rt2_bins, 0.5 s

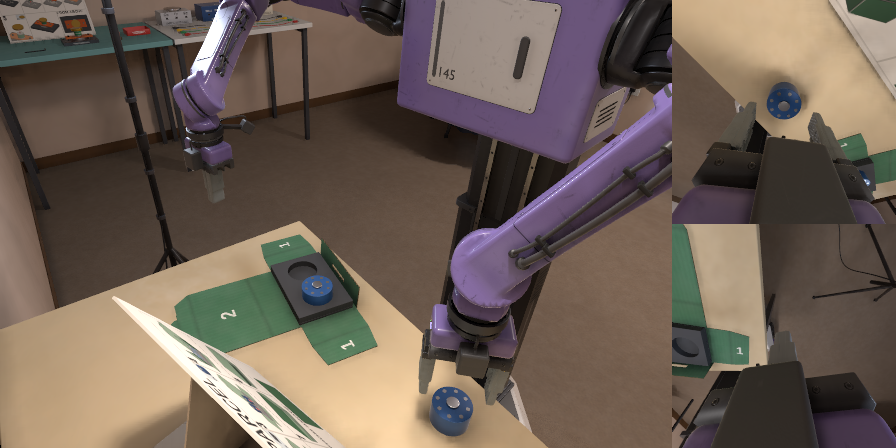R 413 -393 105, 0 0 -100, 8 -100 0, 0. L 397 209 73, 0 -1 -100, 61 -80 1, 76. Base. Camera 768 373 589, -55 -61 -57, -74 67 1

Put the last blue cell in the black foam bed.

0 128 128 128 128 128 128 255 130 129 97 130 130 129 49 128 128 128
